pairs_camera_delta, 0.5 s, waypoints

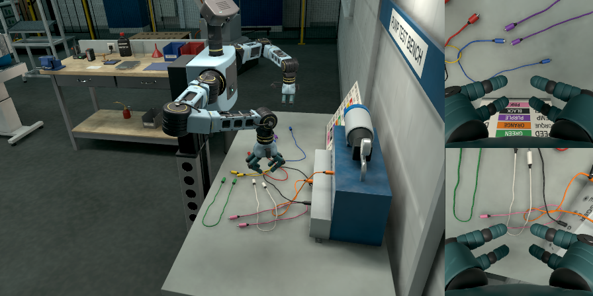R 161 89 1299, 6 86 51, 99 -12 9, 29, tips 19 -23 109, 19 23 109, -19 23 110, -19 -23 109. L 343 -213 1792, 7 87 50, 26 -50 83, 29, tips 19 23 109, 19 -23 110, -19 -23 110, -19 23 110. Base. Camera 917, -6 -86 -50

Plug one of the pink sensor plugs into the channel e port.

R: position x=-69 y=+23 z=-18 rotation rx=+2.6 ry=+35.3 rz=+21.2 grip=+1 thumb thumb_x=+0 thumb_y=+0 thumb_z=-1 index index_x=+0 index_y=+0 index_z=+1 middle middle_x=+0 middle_y=+0 middle_z=+0 ring ring_x=+0 ring_y=-1 ring_z=+0 | L: position x=+0 y=+0 z=+0 grip=+1 thumb thumb_x=+0 thumb_y=+1 thumb_z=-1 index index_x=+0 index_y=+0 index_z=+0 middle middle_x=+0 middle_y=+0 middle_z=+0 ring ring_x=+0 ring_y=+0 ring_z=+0 | base forward=+0 left=+0 turn_left=+0.0
